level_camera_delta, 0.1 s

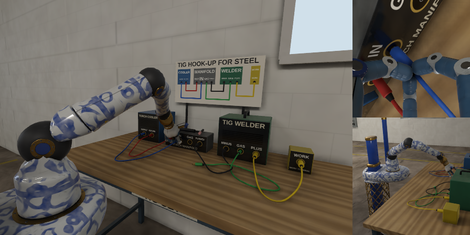R 10 305 1035, 30 77 56, -38 64 -67, 4, tips 0 -7 127, 10 4 133, -10 4 134. Base. Camera 1216, 0 15 99, 100 -2 0

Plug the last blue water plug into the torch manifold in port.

R506500511501500500496t500502499i483492487m517493487
